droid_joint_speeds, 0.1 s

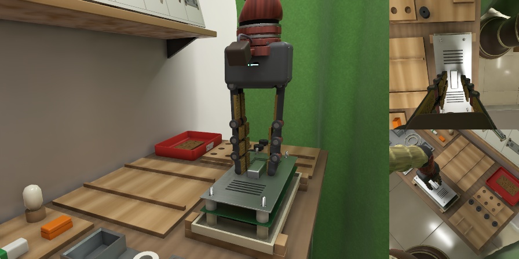R joints 17 15 37 94 0 34 111, 536 -152 905, -1 0 -100, -79 61 1, 34. Torso joints 255. Camera 705 248 1056, -16 -96 -22, -98 18 -3

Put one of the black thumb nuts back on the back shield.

[0.01, -0.05, -0.02, 0.02, 0.00, 0.06, -0.01, 0.74, 0.000]
